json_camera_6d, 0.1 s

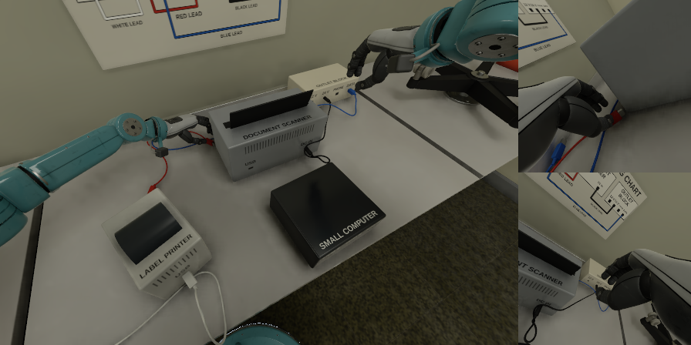R 203 -171 418, -5 39 92, -17 -91 38, 23, tips 18 51 120, 21 89 126, 4 88 125. L -179 -99 671, 33 42 84, -53 83 -21, 22, tips 18 -51 120, 21 -88 126, 4 -88 125. Base. Head 0 52. Camera 492, 0 -62 -79
{"right": {"position": [0.203, -0.171, 0.418], "rotation": [-0.985, 0.134, -0.108, -0.165, -0.911, 0.378], "gripper": 0.023, "thumb": [0.018, 0.051, 0.120], "index": [0.021, 0.089, 0.126], "middle": [0.004, 0.088, 0.125]}, "left": {"position": [-0.179, -0.099, 0.671], "rotation": [0.784, 0.375, -0.494, -0.526, 0.825, -0.207], "gripper": 0.022, "thumb": [0.018, -0.051, 0.120], "index": [0.021, -0.088, 0.126], "middle": [0.004, -0.088, 0.125]}, "base": [0.000, 0.000, 0.000], "head": [0.001, 0.908]}

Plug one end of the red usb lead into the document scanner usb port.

{"right": {"position": [0.203, -0.171, 0.417], "rotation": [-0.985, 0.134, -0.108, -0.165, -0.911, 0.378], "gripper": 0.023, "thumb": [0.018, 0.051, 0.120], "index": [0.021, 0.089, 0.126], "middle": [0.004, 0.089, 0.126]}, "left": {"position": [-0.178, -0.090, 0.683], "rotation": [0.795, 0.369, -0.482, -0.514, 0.831, -0.211], "gripper": 0.023, "thumb": [0.017, -0.050, 0.120], "index": [0.021, -0.088, 0.126], "middle": [0.003, -0.089, 0.125]}, "base": [0.000, 0.000, 0.000], "head": [0.000, 0.908]}
